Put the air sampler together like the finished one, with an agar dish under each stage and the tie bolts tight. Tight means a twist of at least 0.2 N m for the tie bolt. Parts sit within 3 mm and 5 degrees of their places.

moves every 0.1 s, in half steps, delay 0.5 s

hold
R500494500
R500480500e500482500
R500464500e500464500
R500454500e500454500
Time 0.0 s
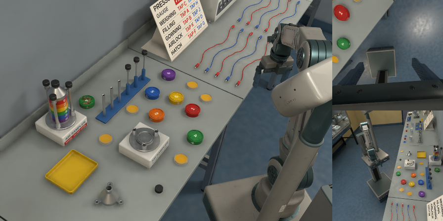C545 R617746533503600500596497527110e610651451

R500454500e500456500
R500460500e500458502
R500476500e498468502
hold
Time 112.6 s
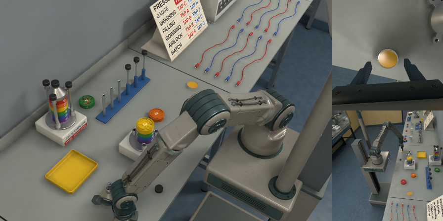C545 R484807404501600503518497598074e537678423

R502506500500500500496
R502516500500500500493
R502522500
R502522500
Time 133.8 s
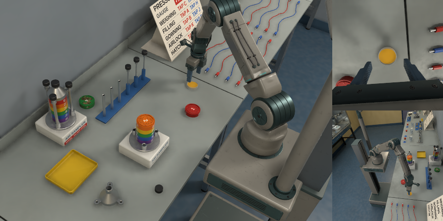C545 R554803603502600501559498581073e562675546

hold
R500500500
hold
R500502500500500500497
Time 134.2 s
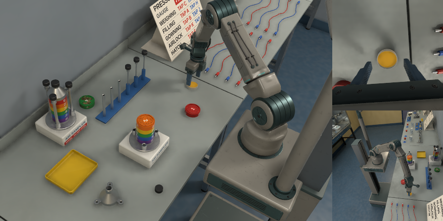C545 R554808603502600502559497581073e561679548

R500508500
R500516498500500500496
R500522500
R500524500
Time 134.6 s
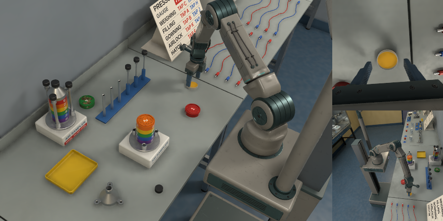C545 R554809603502600502559497581073e561679548

R500522500
R500516500
hold
R502502500500500500503
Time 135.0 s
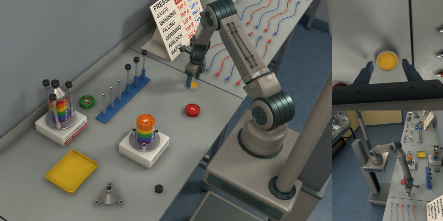C545 R554811603502600502559497581066e561681549

R500500500500500500481
hold
hold
hold
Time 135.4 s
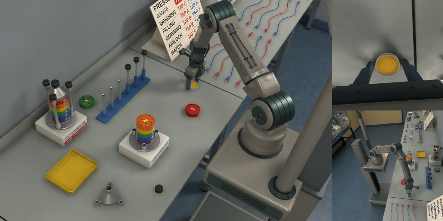C545 R554815603502600502559497581066e561684550

hold
R500500500500500500493
hold
hold
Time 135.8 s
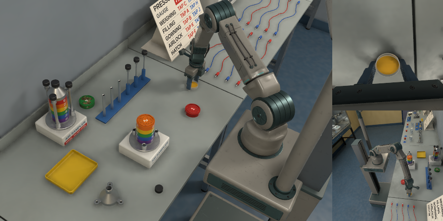C545 R554815603502600502559497581054e561684550

R502494498
R502488498
R500478500
R498470500
R498458498
R496450490
R488442478
R480442463
R471452448
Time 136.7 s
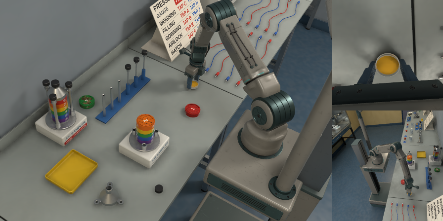C545 R554813603502600502559497581054e561682550

R468464440500498500500
R468468438
R468468438
R465470437e481466446
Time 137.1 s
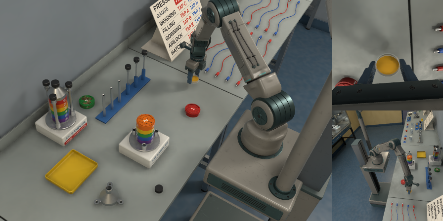C545 R553803601502600502559497581054e561674545

R465472435498498500500
R465472435
R466470439500498500500
R466468439
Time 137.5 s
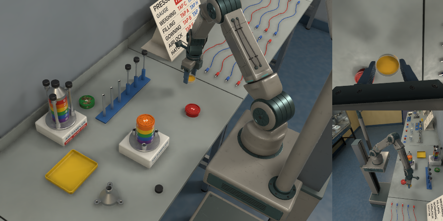C545 R547794589502600502558497581054e559664535

R463468437
R465468437500498498500
R465470437
R465470437498498500500
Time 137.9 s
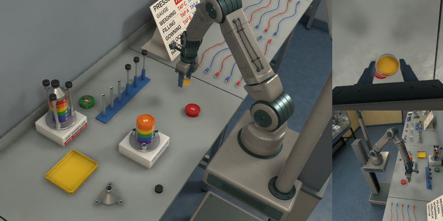C545 R539788575502600502558498582054e556657524

R465468435
R467470436
R465470437500498500500
R465470437
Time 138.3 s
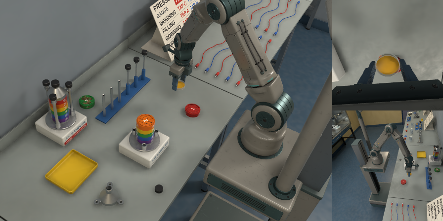C545 R532781562502600502557497582054e555651512

R467468436
R467470436500498500500e506484450
R465472435
R463478435
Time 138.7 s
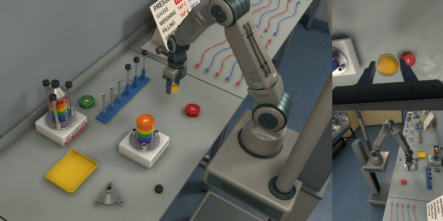C545 R525774548502600502556498583054e556646501

R463484435500498500500
R463492433
R463498433498498500500
R465500437498498500500
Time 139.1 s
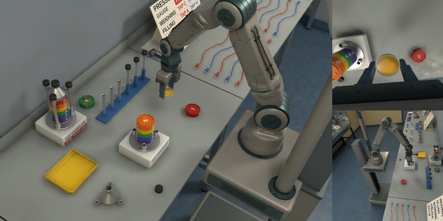C545 R517768535502600502555497583054e558641490

R468500442
R473500450500498500500
R476500455
R480504465500498500500
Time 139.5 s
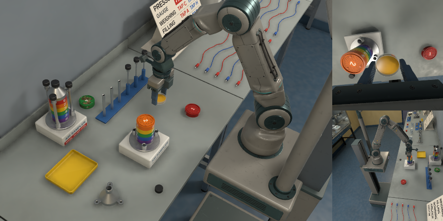C545 R510764520502600503554497584054e558640482

R483508472
R487510480
R492512489
R497514494
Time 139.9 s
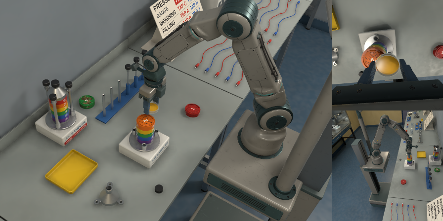C545 R503764508502600502553497585054e557640477

R500514498
R500508500
hold
R502500502
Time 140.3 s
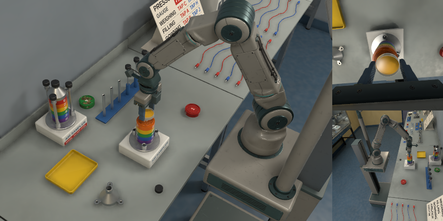C545 R499766502502600502552497585054e555642474

hold
R500500500
hold
R500502500
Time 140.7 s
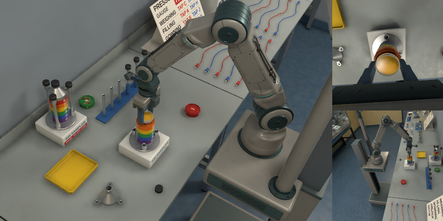C545 R498768501502600502552497585054e553643474

R498506500
R498508498
R498510498
R500512498
R500510500
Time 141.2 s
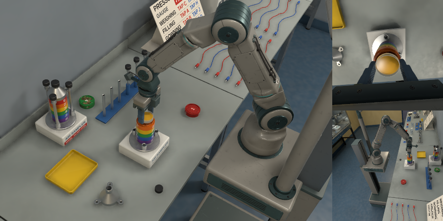C545 R499768501502600502552497585054e553643474

R500506500
hold
hold
R500502500500500500515
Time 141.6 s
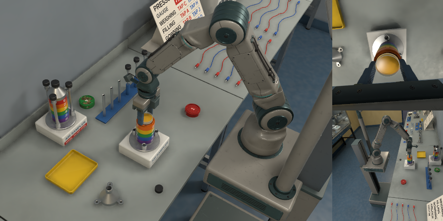C545 R498770501502600502552497585054e551644474

R500502500500500500512
hold
hold
hold
hold
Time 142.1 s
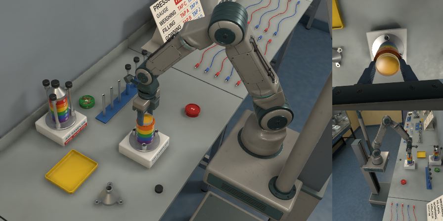C545 R498771501502600502552497585054e551644475

R500490500
R502480502500500500504
R505468505
R510464511
R522464523
R537472539500500500503
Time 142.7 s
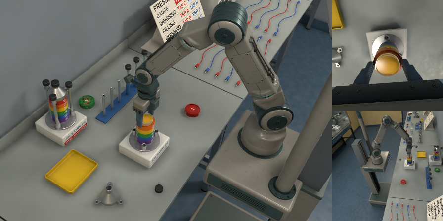C545 R498771501502600502552497585066e551644475

R552484554
R561496565500502500503
R564506570
R564514570500502498500e508498527
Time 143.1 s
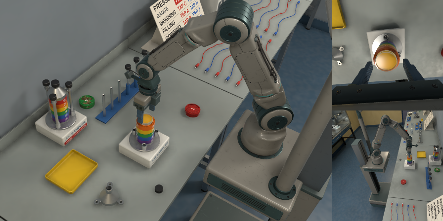C545 R499765501502600502552497585070e555641475

R564524569
R563534565500502500505
R561538565
R560540567
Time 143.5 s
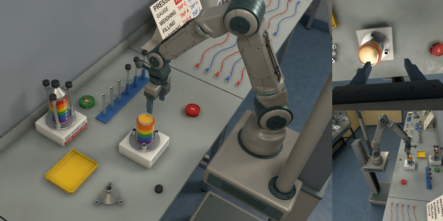C545 R509762512501600502553498585076e562638479

R557540566502502500500
R559540565502502498504
R561538565500502500500
R560538567500502500500
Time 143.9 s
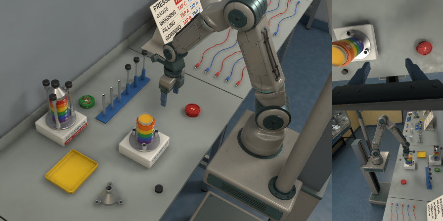C545 R523767527502600502554498584081e563638487

R557542564
R552546554500502500503
R541552540
R529558530
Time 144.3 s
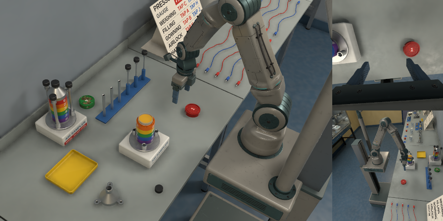C545 R536775541502600502555497584085e561641498

R515562516
R505560505
R502554502
R500546500
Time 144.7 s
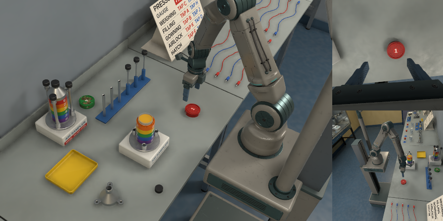C545 R547784554502600501556498583088e562647513

R500538500
R500532500
R500526500
R500518500
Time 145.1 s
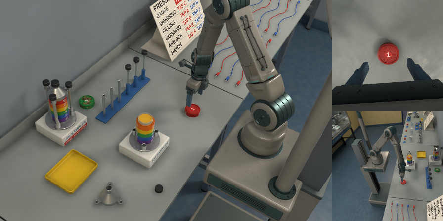C545 R552797558502600501556498583088e561655526

R500508500
hold
hold
R500510500500500500503
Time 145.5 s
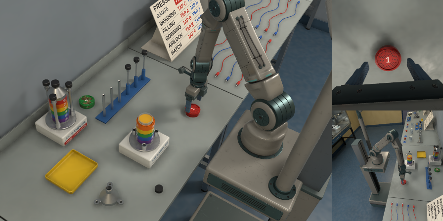C545 R552806558502600502556498583088e560662532

R500518500500500500493
R500526500
R500526502
R502522502
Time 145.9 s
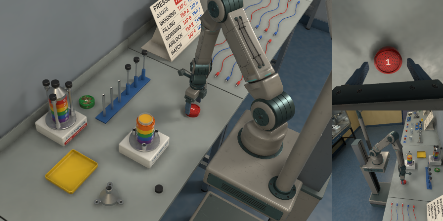C545 R552808558502600502556498583088e559663534

R500516500
hold
R500504500500500500503
hold
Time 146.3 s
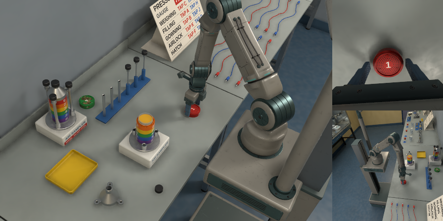C545 R552812558502600502556498583081e559666537

R502500500500500500460
R500498500502500500460
R500500498500500500460
R500500498500500500490
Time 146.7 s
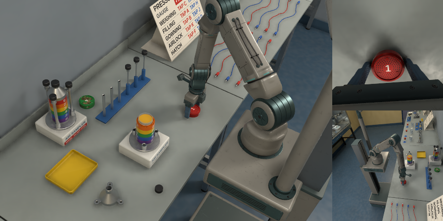C545 R552815558502600502556498583083e559669539

R500500500500500500490
R500500502500500500490
hold
hold
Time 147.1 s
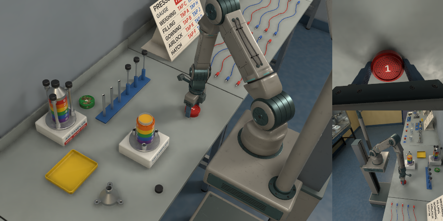C545 R552815558502600502556497583069e559669539

hold
hold
hold
R500494500
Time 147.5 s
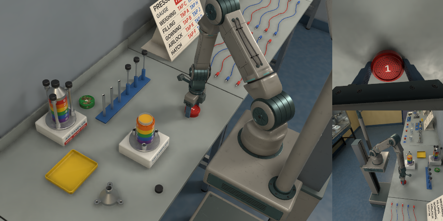C545 R552815558502600502556497583069e559669539

R500486500
R500476500
R500470500
R498458500
R498448498e497460458
R495436495
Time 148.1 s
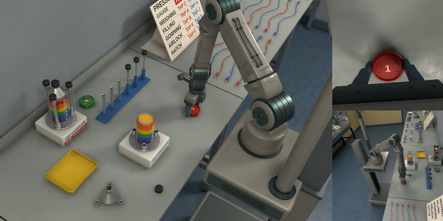C545 R552815558502600502556497583069e559669539

R488430488
R478432477
R468440465
R460448456500498500500
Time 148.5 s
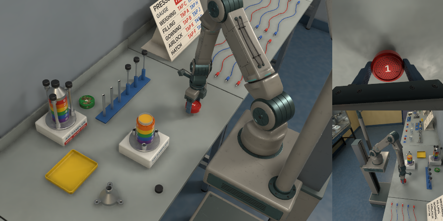C545 R552807558502600502556497583069e559664535

R458454454
R458456454
R458454452
R456454453500498498500
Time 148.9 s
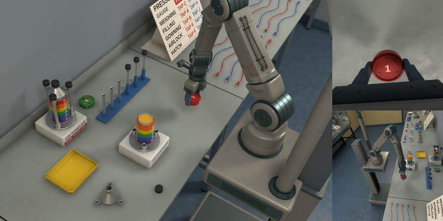C545 R548793555502600502556497583069e559653522

R456454455
R456454455500498500500
R456454453
R455454451
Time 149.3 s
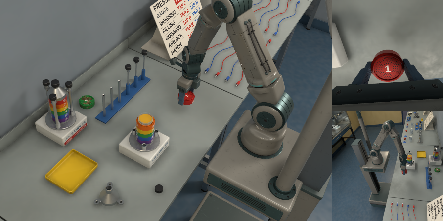C545 R539783545502600502555497583069e558646507

R455456451500498500500
R453460451
R451468449498498500500e504494463
R450478445
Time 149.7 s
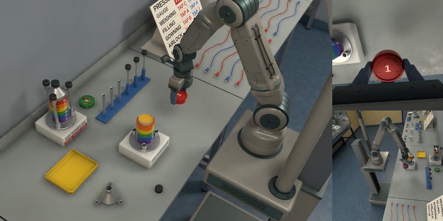C545 R530773535502600502554497584069e559641494

R448486444
R450494445500498500500
R453498447
R456502453
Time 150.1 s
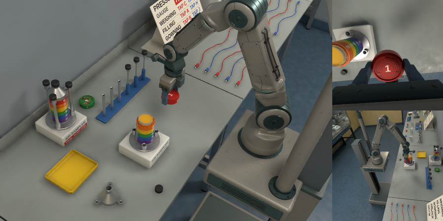C545 R520764524502600503553497585069e563638485

R459502458
R466506463
R469508469
R478514477
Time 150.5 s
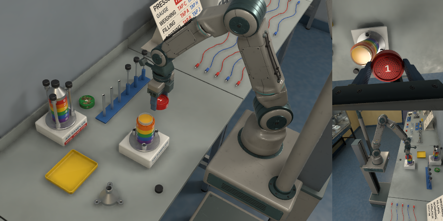C545 R509762512502600502552497585069e562638478

R488520486
R495520493
R498516498500498500500
R500508500
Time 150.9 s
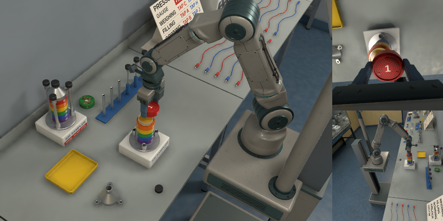C545 R501763504502600502552497585069e558640474

hold
hold
R502504500
R502508500
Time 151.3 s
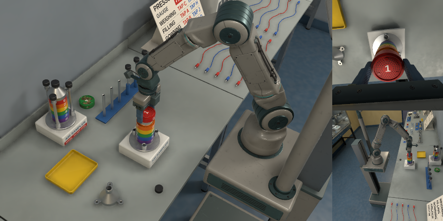C545 R498766501502600502552497585069e554642473

R502512500
R500512500
R500512500
R500512500
R500512500
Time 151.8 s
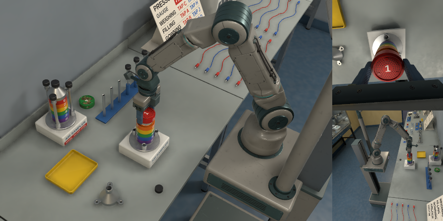C545 R499767501502600502552497586069e553643473

R500508500
R500504500
hold
hold
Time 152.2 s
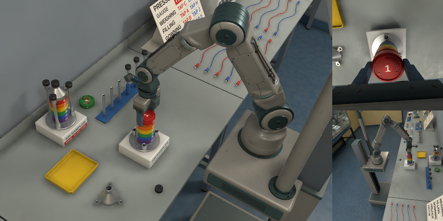C545 R499770501502600502552497586069e551644473

R500500500500500500514
R500500500500500500510
hold
hold
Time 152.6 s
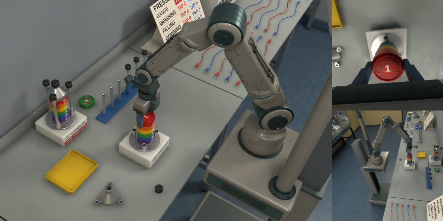C545 R499772501502600502552497586069e550645474

hold
hold
R500490500
R500480500500500500503
R498468502
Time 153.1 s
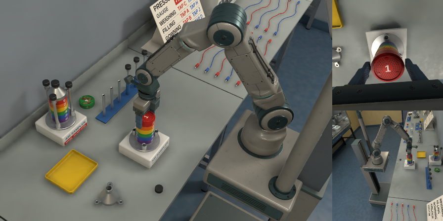C545 R499772501502600502552497586079e550645474

R493462507500500500494
R479462520
R465466534500500500488
R449480549
R439494559500500500492e454532518
R434504566
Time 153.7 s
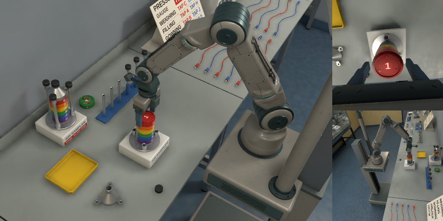C545 R498768501502600502552497586082e552643473

R434506568500500500492
R432504568
R432504566500500502493
R431504562
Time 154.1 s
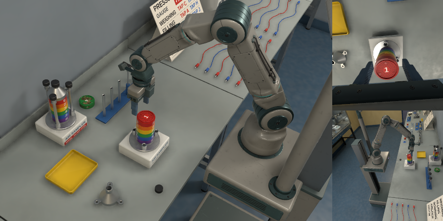C545 R491761507502600502552497586066e551644475

R433504562500500500493
R437506559
R442510554500500502497
R453522544
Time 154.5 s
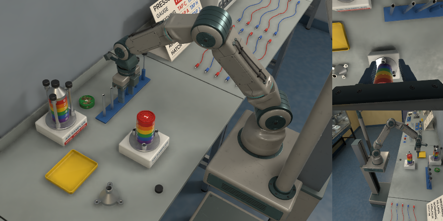C545 R477762522502600502552497585050e540653482

R463534534
R477544520
R487546510
R496542503
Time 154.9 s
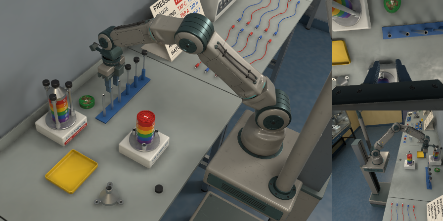C545 R463763535503600502552497586036e530665490

R498536502500500500503
R500530500
R500522500500500500496
R500518500
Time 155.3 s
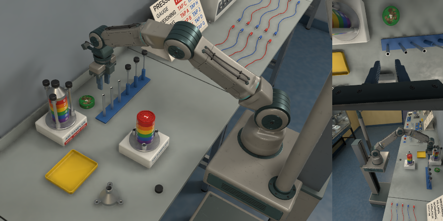C545 R455770542502600502552498586033e524676497

R500516500e493508493
R500510500
hold
hold
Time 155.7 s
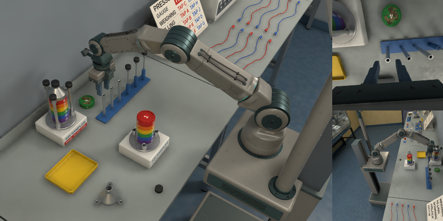C545 R454778543502600502552497586036e522681498

hold
hold
R500508500502500500503
R500516502502500500494
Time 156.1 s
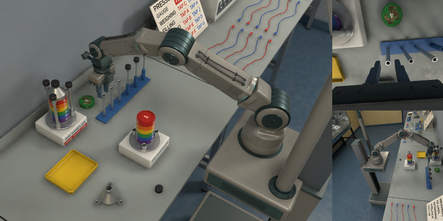C545 R454781542502600502552498586032e521682497

R502524502500500500500
R502526500500500500489
R502522500
R500516500
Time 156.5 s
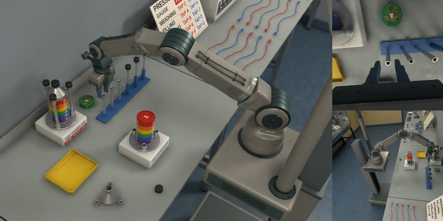C545 R454781542502600502552497586033e521682497

R500514502
R500514502
R500508500
R500502500500500500503
